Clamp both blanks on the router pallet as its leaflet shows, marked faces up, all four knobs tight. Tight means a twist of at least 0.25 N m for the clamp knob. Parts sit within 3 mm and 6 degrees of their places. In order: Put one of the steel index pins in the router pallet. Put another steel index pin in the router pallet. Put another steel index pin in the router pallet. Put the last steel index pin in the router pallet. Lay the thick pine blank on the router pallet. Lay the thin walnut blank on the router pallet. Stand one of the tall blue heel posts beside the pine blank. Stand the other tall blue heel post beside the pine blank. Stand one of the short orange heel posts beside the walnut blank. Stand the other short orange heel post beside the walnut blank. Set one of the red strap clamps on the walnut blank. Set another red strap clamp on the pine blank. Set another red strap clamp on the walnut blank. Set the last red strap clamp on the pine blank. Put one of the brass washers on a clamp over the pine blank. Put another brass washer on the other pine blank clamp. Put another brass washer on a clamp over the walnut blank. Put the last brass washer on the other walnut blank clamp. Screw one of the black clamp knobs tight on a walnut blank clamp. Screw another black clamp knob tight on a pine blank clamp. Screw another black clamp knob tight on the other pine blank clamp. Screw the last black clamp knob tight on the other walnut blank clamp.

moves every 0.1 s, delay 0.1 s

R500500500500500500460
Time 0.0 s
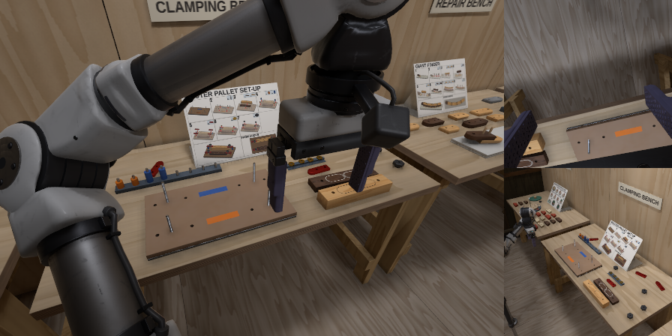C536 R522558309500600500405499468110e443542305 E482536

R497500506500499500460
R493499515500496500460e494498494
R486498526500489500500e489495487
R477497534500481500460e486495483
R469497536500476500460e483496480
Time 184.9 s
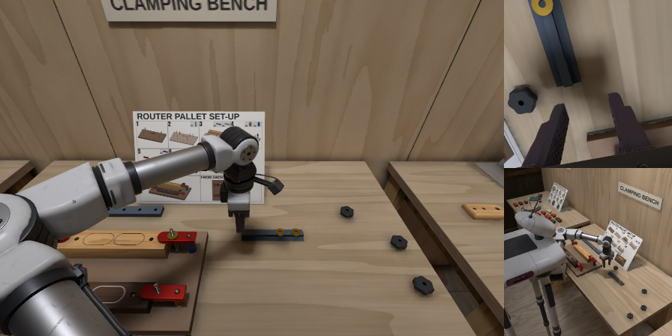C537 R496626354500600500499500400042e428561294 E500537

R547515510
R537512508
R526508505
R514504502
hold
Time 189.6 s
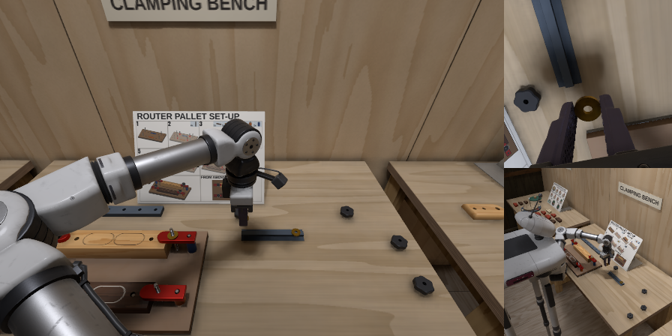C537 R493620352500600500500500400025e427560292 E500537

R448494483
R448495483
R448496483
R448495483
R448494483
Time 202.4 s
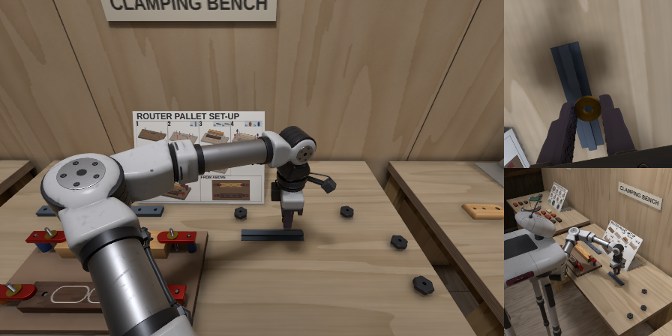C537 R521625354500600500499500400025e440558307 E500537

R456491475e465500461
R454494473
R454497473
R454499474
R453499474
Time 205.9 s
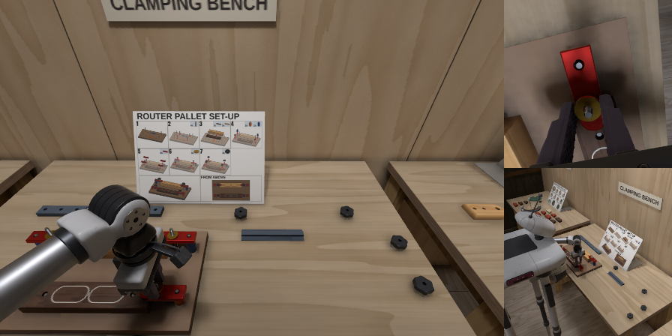C537 R451630313500600500499500400025e412571230 E500537

hold
R500502500
hold
hold
R500500500500500500517
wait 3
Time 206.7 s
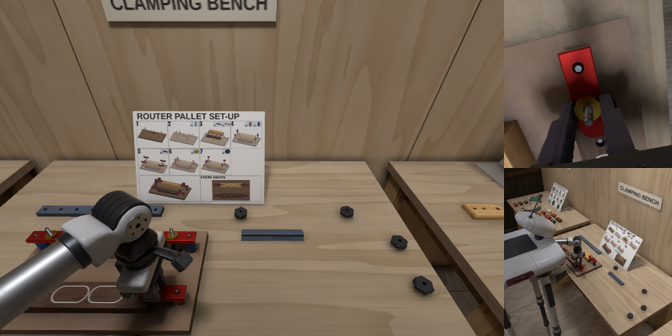C537 R451632313500600500499500400025e412572230 E500537

hold
hold
hold
hold
R500489500500500500518
R503479500
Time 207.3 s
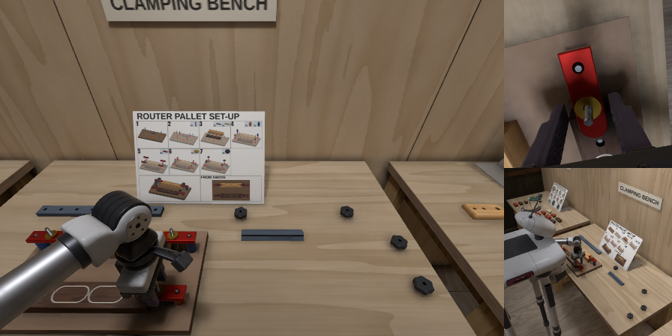C537 R451630313500600500499500400056e412571230 E500537

R516476504500499500500
R531480509500496500500
R543489512500491500500
R550498513500486500500
R553502513500480499500
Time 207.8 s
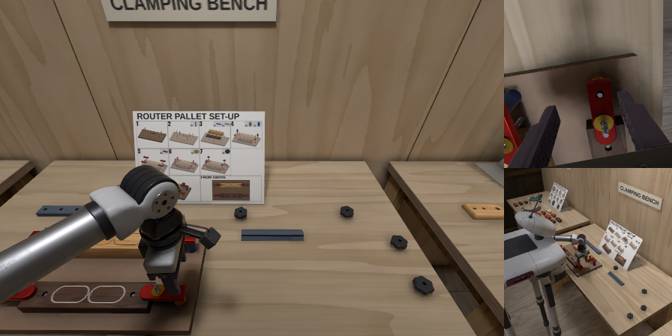C537 R469622317500600500512500401060e413562246 E500537

R553503512500475499500
R553504511500472499500
R553504510500471499500
R554503509501471499500e519497556
R554503509501471499500e523501557
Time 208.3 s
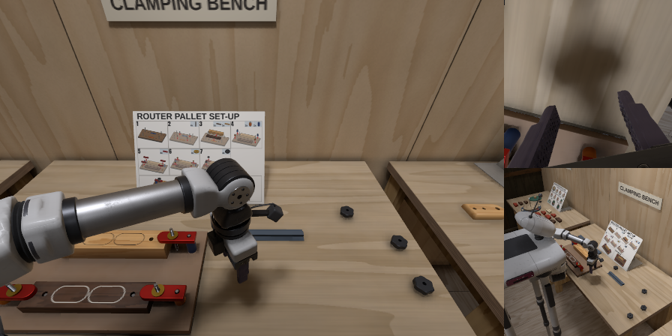C537 R494624322500600500554500416060e419553269 E500537

R554503508500472499500e527503556
R554503507500472499500e531505554
R554503506500471499500e536499550
R553503506500471499500e540501547
R553503504500471500500e542507545
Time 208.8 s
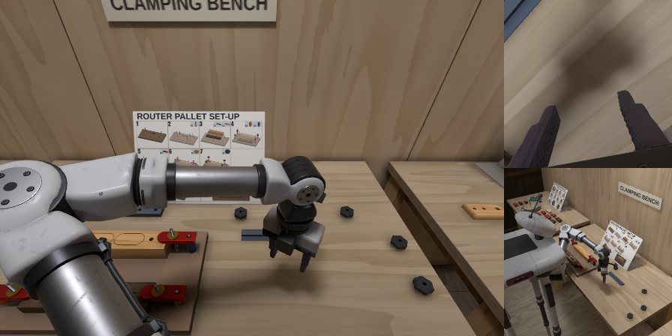C537 R524626326500600500590500456060e435554299 E500537

R554503503500471500500e546502540
R554502503501472499500e549495533
R554502502501472499500e550496529
R554503502500471499500e549509529
R554503501500471499500e550511525
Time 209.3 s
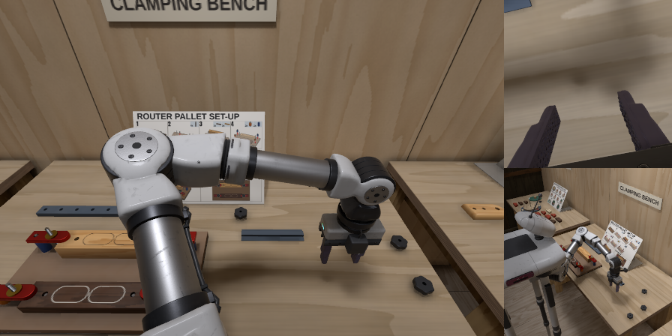C537 R556627328500600500599500513060e466556323 E500537

R554503500500472499500
R553503500500472499500
R553503499500473500500
R553503498500475500500
R553502498500480499500
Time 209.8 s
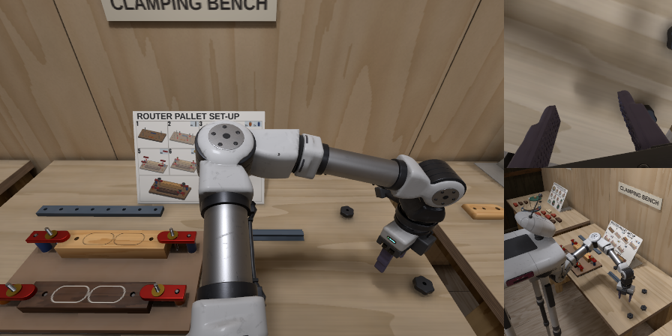C537 R585629328499600500580501560060e495556330 E500537

R549502498500486499500
R538502498500492499500
R527501498501496499500
R513501499
R504500500
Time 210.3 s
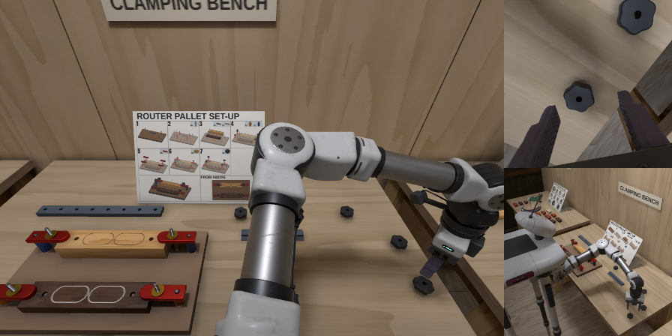C537 R603630327500600500570500571060e512557330 E500537

hold
hold
R498510495
R496520490500501500500
R496526489
R497527491e501515504
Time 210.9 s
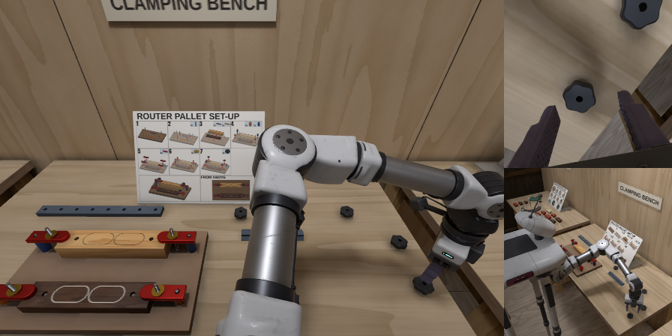C537 R602635324500600500571500571060e513560331 E500537

R498525495
R500520498
R500512500
hold
R500500500
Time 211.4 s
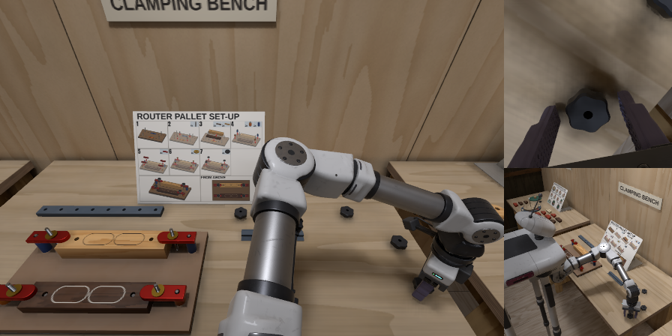C537 R601646322500600500571500570060e513565332 E500537

hold
R500500500500500500460
R500500500500500500460
R500500500500500500460
R500500500500500500460
R500500500500500500460
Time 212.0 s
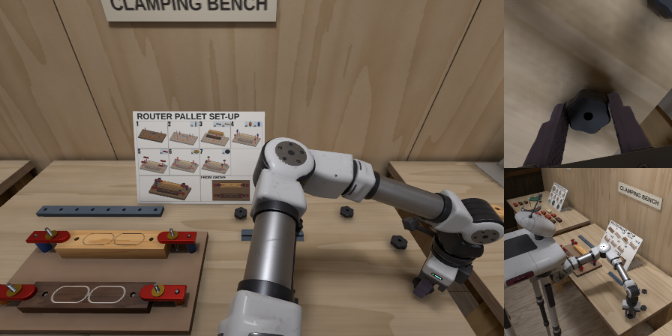C537 R601646322500600500571500570041e513565332 E500537

hold
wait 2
R500489500
R499477500
R493467502
R487464503
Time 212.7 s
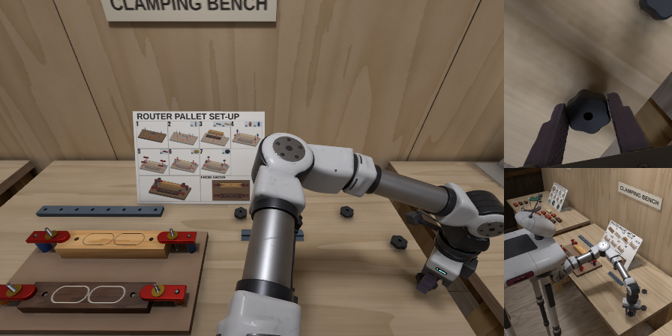C537 R601639322500600500571499570040e513563332 E500537

R484471504
R485482504
R491492503
hold
R500500500
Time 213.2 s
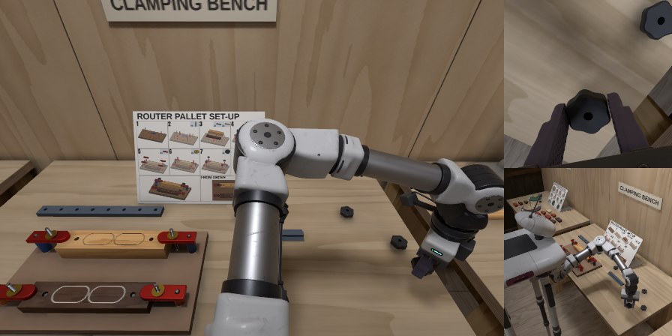C537 R594628324500600500571500570040e505556330 E500537

hold
R498499501
R490495503
R479490506500498500500
R465487510500495500500
R454488513499492500500e454493494
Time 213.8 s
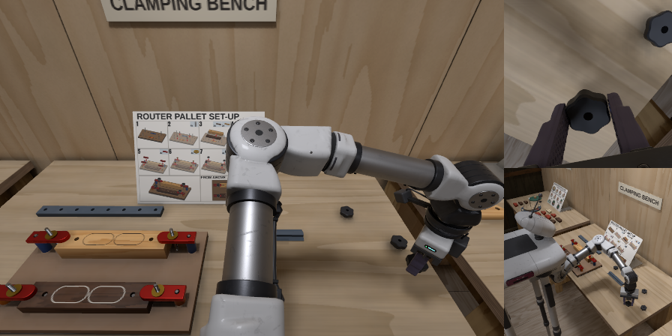C537 R590626326500600500570499571040e500554330 E500537

R448491514499488500500e447509496
R446494515500484501500e447510493
R445497514500483501500
R445498511500483501500
R445498507499482500500
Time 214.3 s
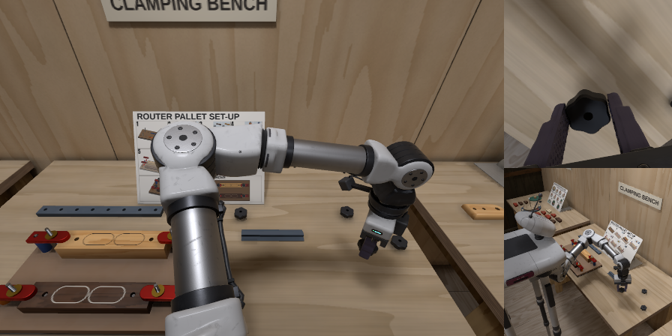C537 R563622333500600500551500586040e472554325 E500537

R444498504499482500500
R443498501500482501500e453498469
R444498499500482501500
R444498496500483500500
R444498494500483500500
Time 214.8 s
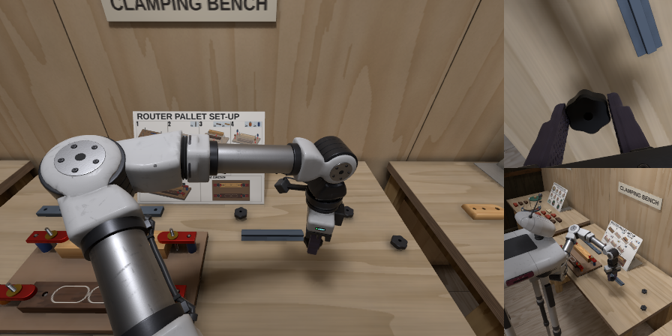C537 R532621335500600500520500598040e445552309 E500537

R444498491499482500500
R445498490499482501500
R445498489500482501500e469501449
R445498487500483501500e472504446
R445498485500483500500
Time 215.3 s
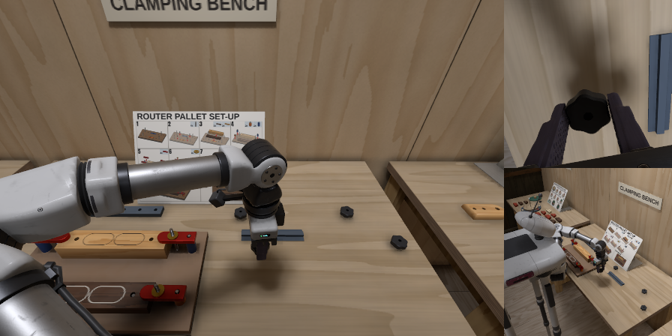C537 R499619329500600500483500599040e422552276 E500537

R446498484499483500500
R446498483499482501500
R447498482500483501500
R448498482500487500500
R451498482500491500500e497510452
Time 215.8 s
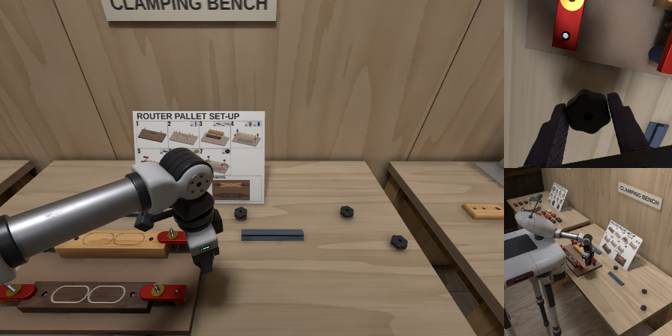C537 R473618321500600500455500589040e416553250 E500537

R461498486499494501500
R473499490
R486500495
R496500498
R500500500
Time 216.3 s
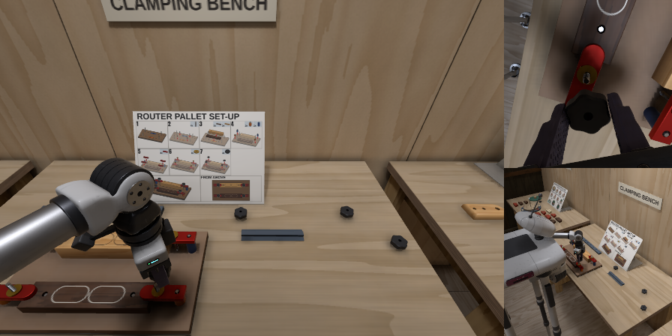C537 R455618314500600500447500585040e415556233 E500537

hold
R500500500
R496503499
R492506497
R490507497
R491507497501500500500
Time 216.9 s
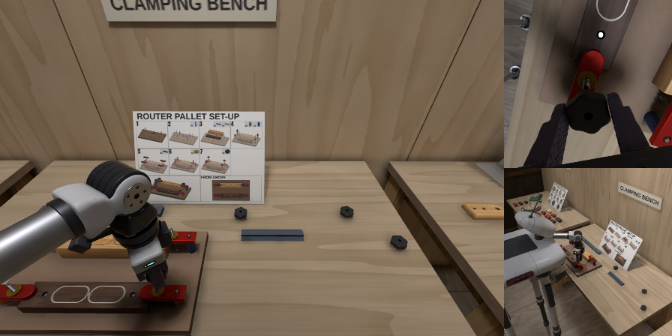C537 R453619314500600499447500585040e415557231 E500537

R495507498
R500508498
R502508499
R502508500
R501509500
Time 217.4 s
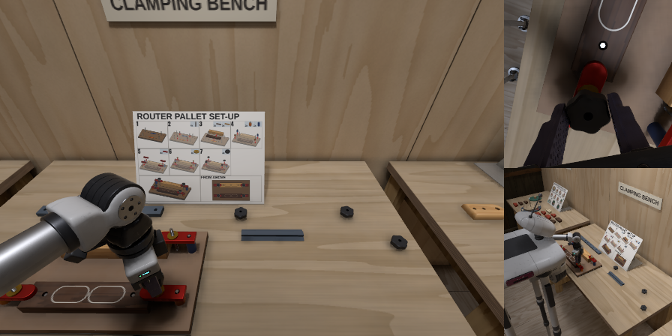C537 R451623312500600500447500585040e415560229 E500537

R500510500
R500511500
R500510500
R500505500
hold
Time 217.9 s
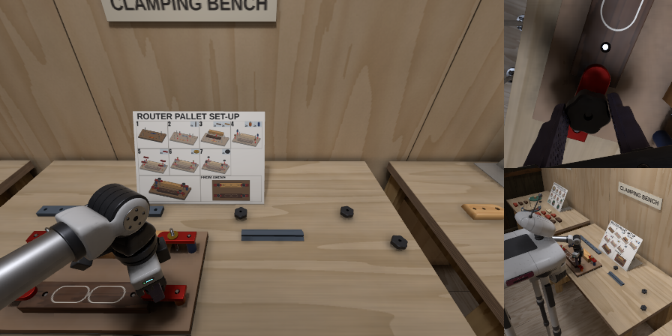C537 R451628312500600500447500585040e414561230 E500537

R500504500
hold
R500504500500504500500
R500504500500522500500
R500504500500541500500e497515501
R500504500500551500500e497518503
